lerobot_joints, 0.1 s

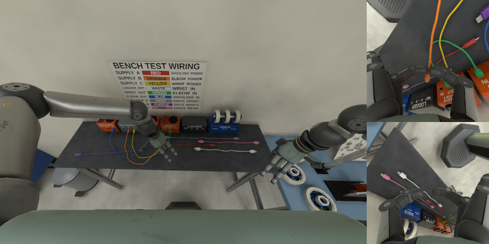R joints 95 93 -101 129 -78 2 -18, 347 -400 165, 5 16 -98, -80 59 6, 15, tips 0 -17 129, 23 103 129, 0 15 130, -23 103 129. L joints 90 36 -115 113 -57 -11 26, 461 115 73, 8 -16 -98, 74 67 -5, 0, tips 0 11 128, 23 -99 133, 0 -6 130, -23 -92 138. Torso joints 847. Base. Head 0 51. Camera 130 -1 708, 63 0 -78, 0 -100 0
{"right_j1.pos": 94.9, "right_j2.pos": 93.5, "right_j3.pos": -100.8, "right_j4.pos": 128.8, "right_j5.pos": -77.6, "right_j6.pos": 2.0, "right_j7.pos": -18.5, "right_grip.pos": 12, "right_thumb_x.pos": 0.0, "right_thumb_y.pos": -17.2, "right_thumb_z.pos": 128.9, "right_index_x.pos": 23.0, "right_index_y.pos": 102.8, "right_index_z.pos": 129.1, "right_middle_x.pos": 0.0, "right_middle_y.pos": 15.3, "right_middle_z.pos": 130.4, "right_ring_x.pos": -23.0, "right_ring_y.pos": 103.1, "right_ring_z.pos": 128.8, "left_j1.pos": 90.3, "left_j2.pos": 36.3, "left_j3.pos": -114.5, "left_j4.pos": 113.4, "left_j5.pos": -56.7, "left_j6.pos": -11.4, "left_j7.pos": 25.5, "left_grip.pos": 0, "left_thumb_x.pos": 0.0, "left_thumb_y.pos": 10.6, "left_thumb_z.pos": 127.8, "left_index_x.pos": 23.0, "left_index_y.pos": -98.8, "left_index_z.pos": 132.5, "left_middle_x.pos": 0.0, "left_middle_y.pos": -6.3, "left_middle_z.pos": 129.8, "left_ring_x.pos": -23.0, "left_ring_y.pos": -92.1, "left_ring_z.pos": 137.9, "t1.pos": 846.9, "forward.pos": 0.0, "left.pos": 0.0, "turn_left.pos": 0.0, "pan.pos": 0.1, "tilt.pos": 51.0}

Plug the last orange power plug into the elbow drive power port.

{"right_j1.pos": 95.0, "right_j2.pos": 93.5, "right_j3.pos": -100.7, "right_j4.pos": 128.8, "right_j5.pos": -77.8, "right_j6.pos": 2.1, "right_j7.pos": -18.4, "right_grip.pos": 12, "right_thumb_x.pos": 0.0, "right_thumb_y.pos": -17.2, "right_thumb_z.pos": 129.3, "right_index_x.pos": 23.0, "right_index_y.pos": 102.6, "right_index_z.pos": 129.3, "right_middle_x.pos": 0.0, "right_middle_y.pos": 15.0, "right_middle_z.pos": 130.4, "right_ring_x.pos": -23.0, "right_ring_y.pos": 102.4, "right_ring_z.pos": 129.5, "left_j1.pos": 90.4, "left_j2.pos": 39.4, "left_j3.pos": -114.7, "left_j4.pos": 112.8, "left_j5.pos": -56.8, "left_j6.pos": -12.1, "left_j7.pos": 30.9, "left_grip.pos": 0, "left_thumb_x.pos": 0.0, "left_thumb_y.pos": 3.4, "left_thumb_z.pos": 123.3, "left_index_x.pos": 23.0, "left_index_y.pos": -103.0, "left_index_z.pos": 128.2, "left_middle_x.pos": 0.0, "left_middle_y.pos": 6.7, "left_middle_z.pos": 121.0, "left_ring_x.pos": -23.0, "left_ring_y.pos": -94.9, "left_ring_z.pos": 135.0, "t1.pos": 845.8, "forward.pos": 0.0, "left.pos": 0.1, "turn_left.pos": 0.0, "pan.pos": 0.2, "tilt.pos": 50.9}
